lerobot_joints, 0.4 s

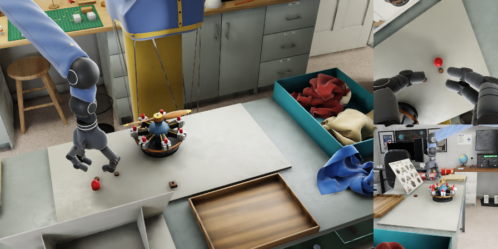R joints 107 48 -127 87 -68 13 -109, 822 -477 94, -2 -1 -100, -56 -83 2, 44, tips 0 -34 159, 15 32 160, -15 32 160. Torso joints 730. Base. Camera 1808 -509 1014, -74 26 -62, 35 94 -1
{"j1.pos": 107.3, "j2.pos": 48.0, "j3.pos": -126.9, "j4.pos": 86.7, "j5.pos": -67.9, "j6.pos": 12.8, "j7.pos": -108.6, "grip.pos": 29, "thumb_x.pos": 0.0, "thumb_y.pos": -33.9, "thumb_z.pos": 158.7, "index_x.pos": 15.2, "index_y.pos": 32.3, "index_z.pos": 160.0, "middle_x.pos": -15.2, "middle_y.pos": 32.2, "middle_z.pos": 159.8, "t1.pos": 729.5, "forward.pos": 0.0, "left.pos": 0.0, "turn_left.pos": 0.0}

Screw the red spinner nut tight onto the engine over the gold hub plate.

{"j1.pos": 104.8, "j2.pos": 48.4, "j3.pos": -126.0, "j4.pos": 85.0, "j5.pos": -66.8, "j6.pos": 10.8, "j7.pos": -113.1, "grip.pos": 29, "thumb_x.pos": 0.0, "thumb_y.pos": -33.6, "thumb_z.pos": 158.8, "index_x.pos": 15.2, "index_y.pos": 32.4, "index_z.pos": 159.9, "middle_x.pos": -15.2, "middle_y.pos": 32.3, "middle_z.pos": 159.7, "t1.pos": 730.3, "forward.pos": 0.0, "left.pos": 0.0, "turn_left.pos": 0.0}
